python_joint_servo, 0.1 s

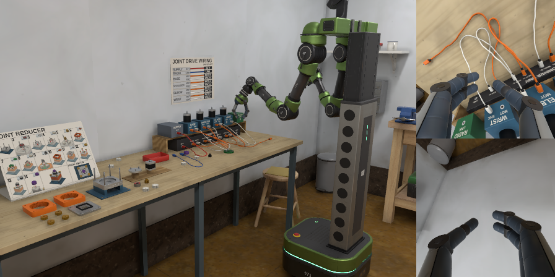R joints 23 3 138 -46 -80 -97, 492 -495 1170, 69 -41 -59, 34 91 -23, 25, tips 0 -21 145, 12 20 146, -12 20 146. L joints -9 18 104 -34 -96 -127, 593 197 1000, 7 -3 -100, 59 81 1, 24, tips 0 21 145, 12 -20 146, -12 -20 146. Torso joints 678. Base. Camera -945 2137 1443, 67 -71 -24, -73 -69 0
right.servo_j([0.398, 0.047, 2.405, -0.804, -1.399, -1.697])
right.gripper.move(0.025)
right.move_thumb(0.000, -0.021, 0.145)
right.move_index(0.012, 0.020, 0.146)
right.move_middle(-0.012, 0.020, 0.146)
left.servo_j([-0.159, 0.307, 1.821, -0.592, -1.677, -2.218])
left.gripper.move(0.024)
left.move_thumb(0.000, 0.021, 0.145)
left.move_index(0.012, -0.020, 0.146)
left.move_middle(-0.012, -0.020, 0.146)
torso.move(0.678)
base.move(0.000, 0.000, 0.000)

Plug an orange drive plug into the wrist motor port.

right.gripper.move(0.024)
right.move_index(0.012, 0.020, 0.147)
left.servo_j([-0.236, 0.243, 1.885, -0.545, -1.633, -2.299])
left.gripper.move(0.025)
left.move_index(0.012, -0.020, 0.147)
left.move_middle(-0.012, -0.020, 0.147)
